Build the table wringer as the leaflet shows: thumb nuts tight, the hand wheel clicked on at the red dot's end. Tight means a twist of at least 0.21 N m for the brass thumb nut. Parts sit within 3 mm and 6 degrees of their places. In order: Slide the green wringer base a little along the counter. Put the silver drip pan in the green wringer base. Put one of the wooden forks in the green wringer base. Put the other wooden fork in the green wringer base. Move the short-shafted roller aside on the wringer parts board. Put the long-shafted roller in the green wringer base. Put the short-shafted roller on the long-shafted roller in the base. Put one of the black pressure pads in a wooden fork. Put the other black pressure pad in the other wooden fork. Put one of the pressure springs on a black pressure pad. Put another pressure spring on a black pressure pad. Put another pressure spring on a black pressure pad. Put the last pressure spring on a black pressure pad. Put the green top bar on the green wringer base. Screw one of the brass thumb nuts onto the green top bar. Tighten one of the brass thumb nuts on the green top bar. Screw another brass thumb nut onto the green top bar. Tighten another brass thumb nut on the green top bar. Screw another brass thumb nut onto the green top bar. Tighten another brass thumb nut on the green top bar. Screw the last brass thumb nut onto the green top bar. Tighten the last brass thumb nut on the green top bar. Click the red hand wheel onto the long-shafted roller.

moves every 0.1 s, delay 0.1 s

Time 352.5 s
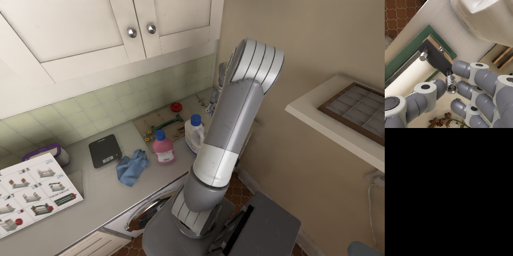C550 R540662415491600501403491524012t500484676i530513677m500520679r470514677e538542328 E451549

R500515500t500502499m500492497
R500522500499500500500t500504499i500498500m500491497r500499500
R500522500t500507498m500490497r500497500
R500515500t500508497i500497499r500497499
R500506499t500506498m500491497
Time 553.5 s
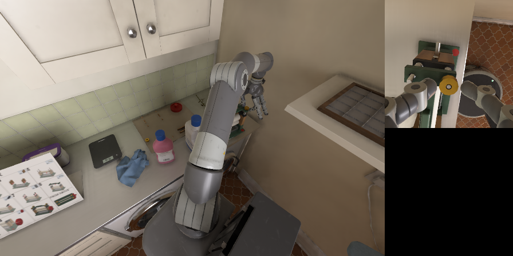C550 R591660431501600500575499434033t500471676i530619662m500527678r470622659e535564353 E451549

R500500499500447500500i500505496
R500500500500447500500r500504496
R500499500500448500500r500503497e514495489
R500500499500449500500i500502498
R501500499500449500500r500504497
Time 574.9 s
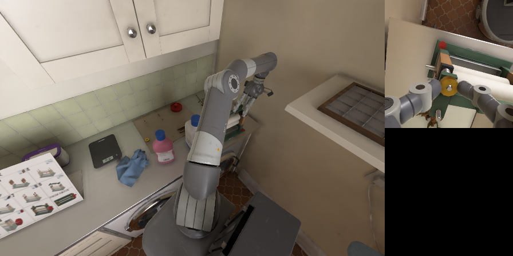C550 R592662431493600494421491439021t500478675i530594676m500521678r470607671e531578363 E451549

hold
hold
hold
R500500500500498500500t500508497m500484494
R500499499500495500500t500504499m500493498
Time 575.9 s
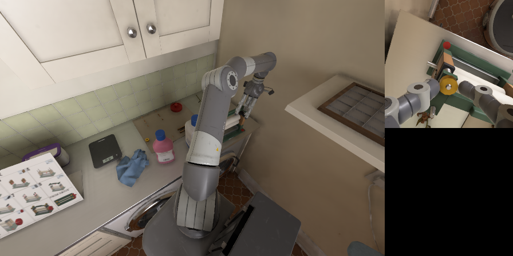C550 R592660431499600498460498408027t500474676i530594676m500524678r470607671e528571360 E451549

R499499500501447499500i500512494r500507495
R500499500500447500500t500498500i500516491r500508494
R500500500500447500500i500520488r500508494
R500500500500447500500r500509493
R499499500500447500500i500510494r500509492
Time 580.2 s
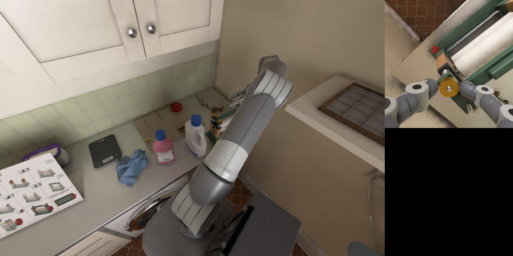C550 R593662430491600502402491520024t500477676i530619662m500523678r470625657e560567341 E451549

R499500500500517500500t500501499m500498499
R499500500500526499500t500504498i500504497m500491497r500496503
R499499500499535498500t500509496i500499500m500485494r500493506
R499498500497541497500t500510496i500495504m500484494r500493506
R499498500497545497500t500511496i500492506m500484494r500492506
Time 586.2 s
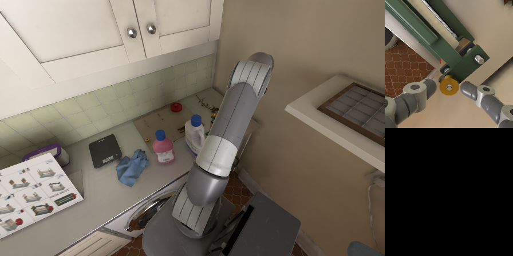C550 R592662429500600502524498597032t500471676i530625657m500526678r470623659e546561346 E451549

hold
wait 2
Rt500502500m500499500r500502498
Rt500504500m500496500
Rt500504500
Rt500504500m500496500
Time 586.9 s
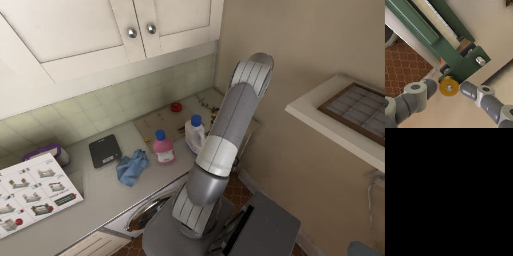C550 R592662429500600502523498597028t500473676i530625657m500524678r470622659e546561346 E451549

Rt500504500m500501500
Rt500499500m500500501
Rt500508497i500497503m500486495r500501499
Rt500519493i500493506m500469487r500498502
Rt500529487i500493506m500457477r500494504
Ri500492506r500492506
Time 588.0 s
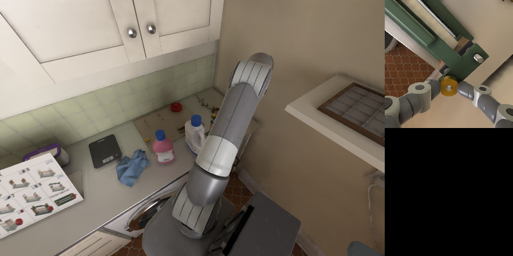C550 R592662429501600502538498592020t500477675i530607670m500520677r470608670e545560346 E451549

R498500502501525500500t500521491i500492505m500469485r500499501
R498500502500526500500t500524490i500493504m500465483
R499500501500526500500t500527488i500496502m500461479r500499501
R500499501500526500500t500528487m500460478r500499500
R500499500500527500500i500498500r500501500
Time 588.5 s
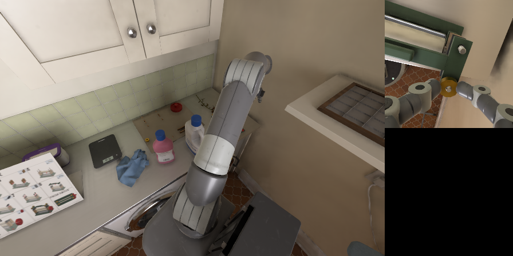C550 R591662430502600502577497564019t500477675i530599675m500520677r470606672e541560348 E451549

R500499500500527500500i500498501
R500499500500524500500i500497501
R500499500500521500500i500497501r500499500
R500499500500514500500r500497502
Rr500495502
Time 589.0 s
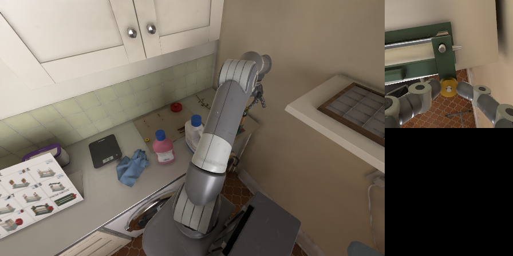C550 R591662430502600501595497530020t500477675i530594676m500520677r470605672e538561350 E451549

hold
hold
R500498500500500501500t500517493m500474489r500500501
R500497500500497501500t500503499m500495499r500501500
R500496500500489501500t500499500m500501500r500501500
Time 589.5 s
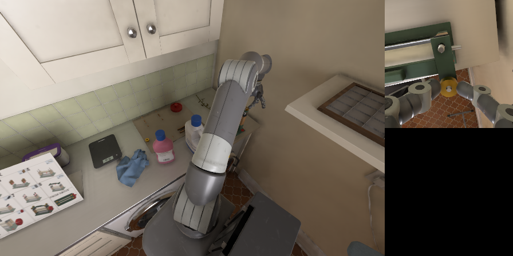C550 R591662430502600501594498533021t500477675i530594676m500521678r470603673e539561350 E451549

R500495500500480501500t500498500m500502500
R501496499500474500500t500497499m500503499
R500498499500471500500t500497500
R500499500499470500500i500513494m500503500r500509494
R500500500500470500500t500498501i500517491m500503501r500512492
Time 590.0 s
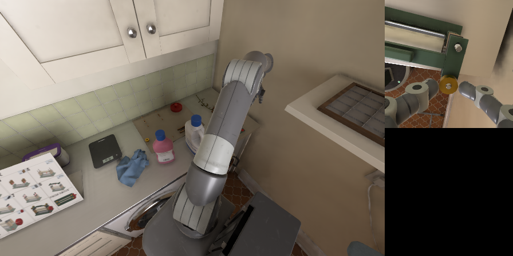C550 R591660430501600501567499574028t500473675i530597675m500524677r470605672e542561348 E451549

R499502500500470500500t500498501i500517490r500513491
R500503499500471500500i500515489r500512491
R500503500500478500500i500514490r500510492e509502496
R500503500500486500500t500499500i500510492r500507494
R500502500500493500500i500506495
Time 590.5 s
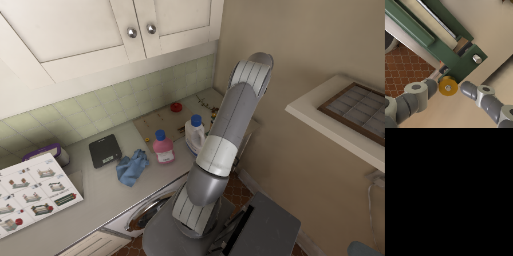C550 R592662430500600501527499596031t500472676i530622659m500526678r470623659e546561346 E451549

R500501499500497500500t500499500
Rr500501499
hold
R500500500500500500500
Rr500502498
Rt500504500m500496500r500502498
Rt500505500m500495500
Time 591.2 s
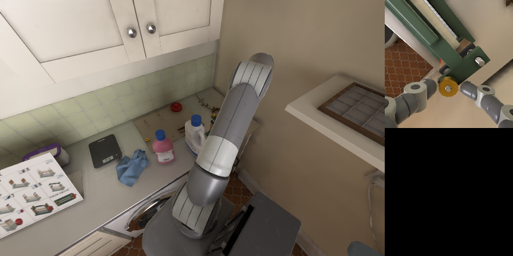C550 R592662430500600501523499597032t500471676i530624657m500526678r470623658e546561346 E451549

Rm500495500
Rt500505500m500495500r500502498
Rt500501500m500499500
Rt500511496i500497503m500483493r500500499
Rt500521491i500493506m500467484r500497502
Rt500529486m500458476r500494505
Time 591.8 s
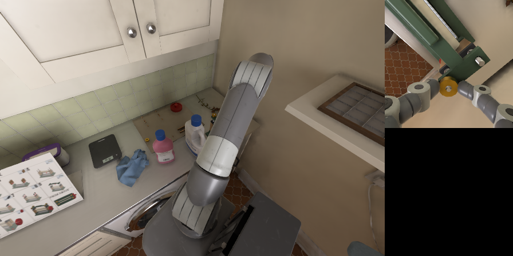C550 R592662430500600501524499597021t500476676i530623658m500520678r470620661e546561346 E451549

Ri500492506r500494505
Rt500528487i500492506m500458477r500495503
R500499500500501500500i500492506r500496503
R500499500501505500500i500492505r500496502
R499499500502511500500i500492505r500494504
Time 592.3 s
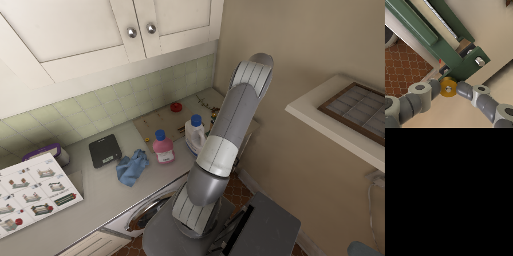C550 R592662430500600502525499597019t500477675i530611668m500519677r470611668e546561345 E451549

R499498500501518499500t500528487i500492505r500496503
R499498500500524500500i500492504r500495503
R499499500500526500500r500498501
R500499500500527500500i500496502r500500499
R500499501500527500500i500496502r500499500
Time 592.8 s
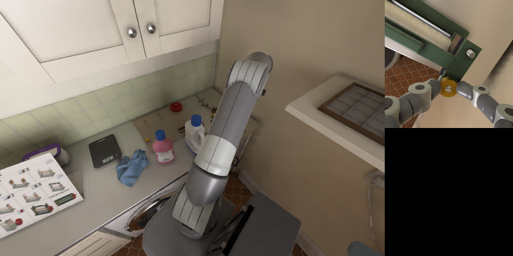C550 R591662430501600503560497580020t500477675i530599674m500520678r470604673e542560347 E451549

R500499500500527500500i500496502m500457476r500497502
R502500498499527500500r500494503
R503500496499526500500
R504500495499524499500t500525488r500498501
R505500494500521499500r500498501
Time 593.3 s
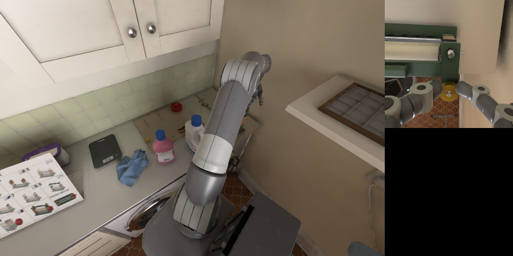C550 R590662431502600502590498543016t500480674i530595676m500519678r470598675e539562349 E451549

R505500492500513499500
Rt500513495i500499500m500471484
R504503488498501500500t500506498m500478488r500498500
R503504489t500501500i500499500m500485492
Rt500497502m500490496r500498501
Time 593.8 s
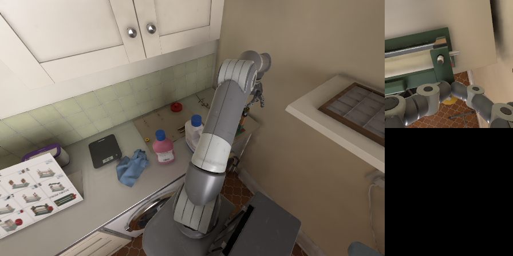C550 R590661432503600503596497529000t500491670i530594676m500511675r470595676e538561349 E451549

R503504489t500494503m500495498r500498501
Rt500493503m500498499
Rt500492504m500501500r500499500
Rt500492503i500503499m500502500r500503499
Rt500496501i500505498m500498499r500505498
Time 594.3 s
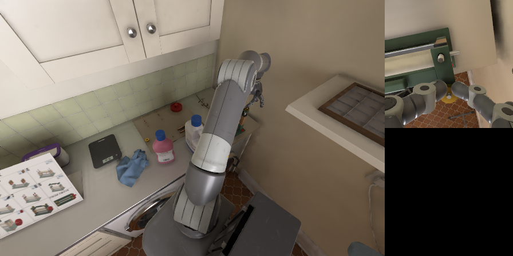C550 R590661432503600503596496529009t500483674i530594676m500515676r470594676e538561349 E451549

Rt500503499i500505498m500491497r500505498
Rt500503499i500506497m500493498r500506497
Rt500501500i500507496m500495499r500507496
Rt500496501i500514492m500503501r500514492
Rt500490502i500516490m500511503r500516490
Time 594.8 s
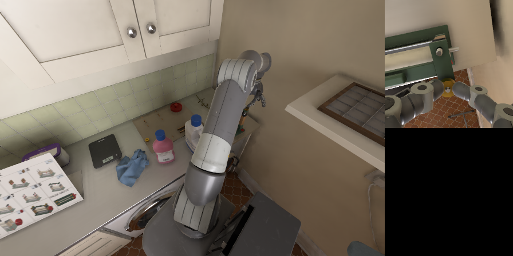C550 R591660431503600502596496528011t500481674i530605671m500515675r470606671e538561350 E451549

Rt500488502i500516489m500513503r500516489
Rt500489502i500513489m500514503r500512491
Rt500493501r500508493
Rt500497500i500505496m500503500
Rt500499500m500499500r500504496
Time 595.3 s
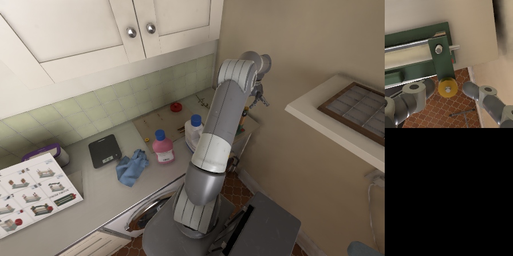C550 R591662430503600501596497528038t500468676i530624657m500530678r470622660e538561350 E451549

R500494500t500501500m500499500
R499483500
R488477499500499500500r500504496
R470481499
R455489499499498500500r500503497
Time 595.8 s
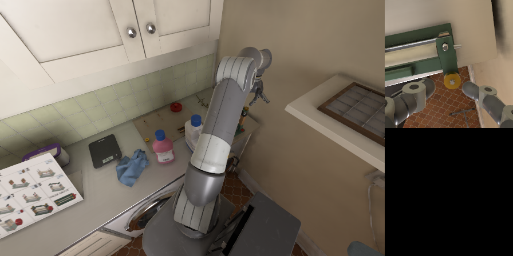C550 R585654430503600501596497529037t500469676i530625657m500529678r470622660e533556348 E451549

R449496499499498500500e478482490
R447501498499498500500
R448505497499498500500
R447507497r500503497
R448508496499498501500
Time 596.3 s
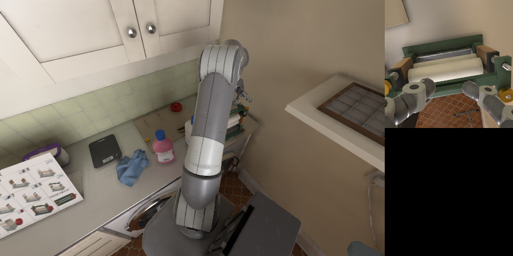C550 R556655429503600501595497532037t500469676i530625657m500529678r470621661e520548343 E451549

R449508495499497501500
R449509495r500503497
R449511495500498500500
R449512494500497500500r500503497
R450512493500497501500r500503497
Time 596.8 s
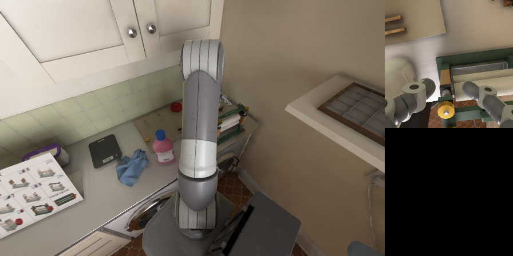C550 R528661425503600500593497537037t500469676i530625657m500529678r470619662e509544339 E451549

R450512492500498501500r500503497
R450512492500497501500r500503497
R449513491499497500500r500503497
R450513490499497500500r500504496
R450513490500497501500e485500498
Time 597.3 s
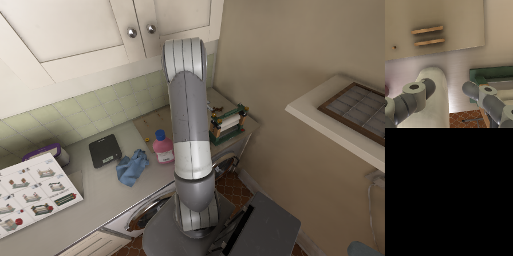C550 R500668421502600499591498542037t500469676i530625657m500529678r470615665e498544338 E451549

R450513489500497501500r500506495e485501498
R450513489500497500500e482502499
R450514488500496500500
R450515487500496501500r500505496
R451515487501497501500r500505496
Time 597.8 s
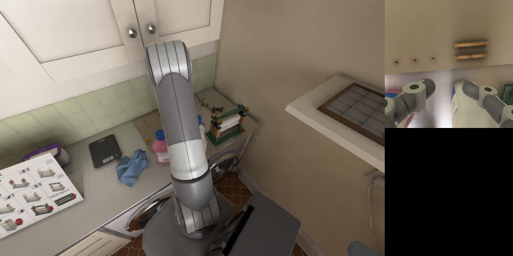C550 R472676414502600499588499547037t500469676i530625657m500529678r470619662e488545338 E451549

R451514488501497501500r500505496
R451515487500496500500r500504496
R452516487500496500500r500503497
R453517486501496501500
R453518485501496501500
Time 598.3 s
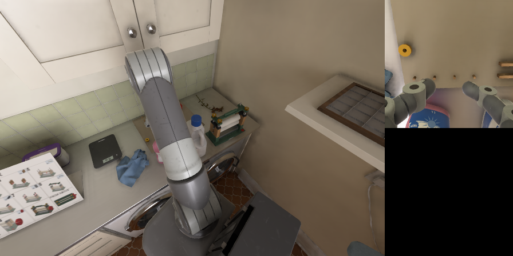C550 R445685407501600500585499553037t500469676i530625657m500529678r470624657e475550337 E451549

R455519487500497501500
R460521489500497501500
R471522492
R485521496501499500500
R495515499
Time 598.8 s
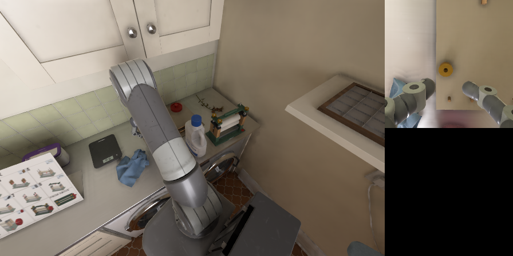C550 R427696401501600501582499557037t500469676i530625657m500529678r470625657e464558339 E451549

R499507500
R501501500500500501500
hold
hold
hold
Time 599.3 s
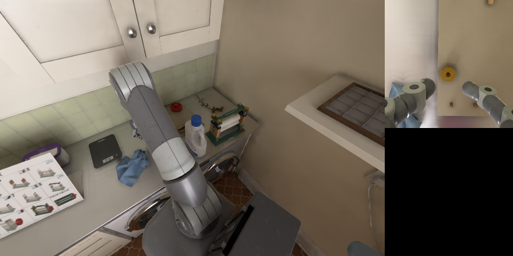C550 R426698401501600501582499557037t500469676i530625657m500529678r470625657e464559340 E451549

R500510500e501506506
R501520500
R501523500
R500519500
R500513500
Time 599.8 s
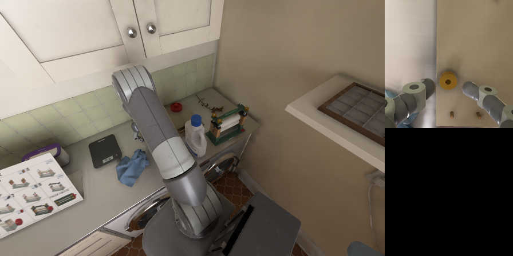C550 R426707401501600501582499557037t500469676i530625657m500529678r470625657e462564343 E451549

R500507500
R500504500
R500503499
hold
hold
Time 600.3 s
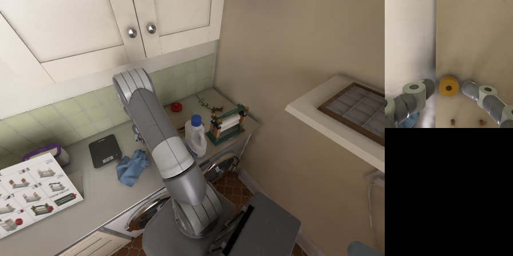C550 R426710401501600501582499557037t500469676i530625657m500529678r470625657e462566344 E451549

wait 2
Rt500504500m500496500
Rt500505500m500495500
Rt500505500m500495500
Rt500505500m500495500
Rt500505500m500495500
Rt500501500m500498500
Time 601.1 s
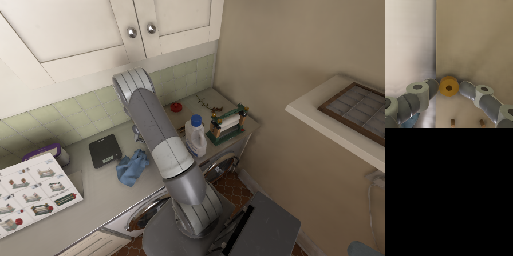C550 R426709401501600501582499557025t500475676i530625657m500523678r470625657e462565344 E451549

Rt500504498i500498502m500493497r500497503
Rt500508497i500494506m500487495r500493506
Rt500509497i500491508m500486495
R500498500t500509497i500492507m500486495r500492506
R500494500t500509497i500492506r500492506
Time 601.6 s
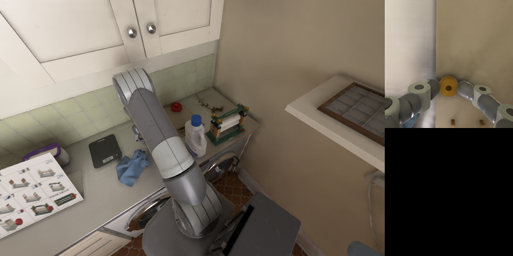C550 R426709401501600501582499557022t500476675i530618663m500521677r470618662e462565344 E451549

R501489500i500492506r500492506
R501484500r500492505
R500478501i500498501r500492505
R500475501r500492505
R500484500r500492505
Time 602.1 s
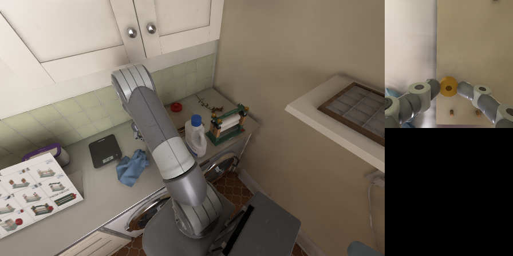C550 R426701401500600501582499557021t500476675i530608670m500521677r470606671e464560341 E451549

Ri500497502r500493503
Ri500495503r500496502
R500500500r500497501
R502499500500498500500i500498501r500496502
R510496505500493500500i500498501
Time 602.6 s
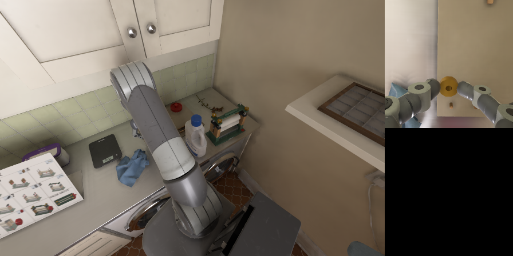C550 R427698401501600501582499558021t500476675i530603673m500521677r470598675e464559340 E451549

R521493511500487500500
R532488516499481501500
R540485519499476501500i500498501
R544484521499473501500
R545484522499472501500
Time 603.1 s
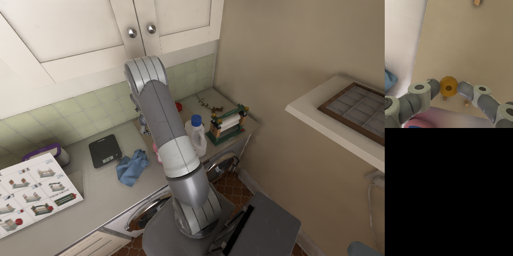C550 R442693409499600500557500582021t500476675i530601674m500521677r470595677e479555344 E451549

R545484522498472501500e539496510
R545483521498471500500e538498509
R546483521499471500500
R546484521499472500500
R547483520499472500500
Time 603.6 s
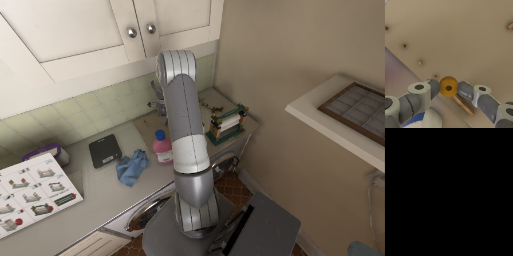C550 R468683421499600498505502600021t500476675i530601674m500521677r470595677e499553349 E451549

R547483519499472500500
R548483517499472500500
R548484516499472500500
R548484515499472500500
R549484514500472499500
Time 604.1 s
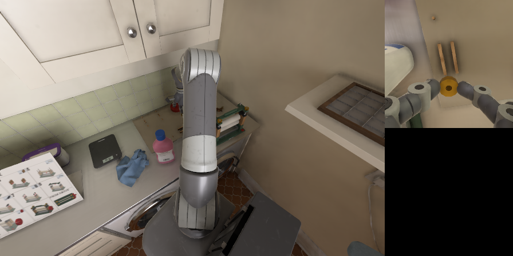C550 R495674431500600496453504588021t500476675i530601674m500521677r470595677e515554350 E451549

R549484512500472499500
R550484510500473500500
R550484509500473500500
R551485507500473500500
R550485506500474500500
